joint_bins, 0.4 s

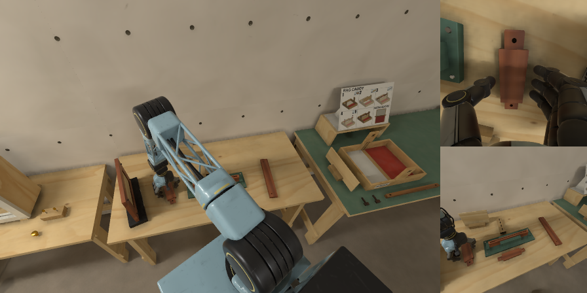R joints -2 77 0 85 -3 18 -73, 741 29 35, 0 -1 -100, 20 98 -1, 74, tips 0 -50 176, 30 48 178, 0 48 178, -30 48 178. Torso joints 851. Camera 4 157 1180, 54 -39 -74, -59 -81 0

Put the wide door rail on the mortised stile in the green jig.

129 130 129 127 127 128 127 126 128 128 128 128 128 128 128 128 128 128 128 128 128
